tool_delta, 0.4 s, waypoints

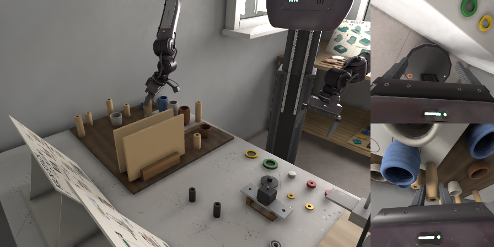R -180 518 1136, -48 86 15, -30 0 -95, 30. L 485 532 892, -26 96 -11, -90 -20 40, 110. Base. Camera 1322, -1 49 87, 100 1 0

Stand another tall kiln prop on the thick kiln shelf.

R501500502499500498509 L500500500 B500500500
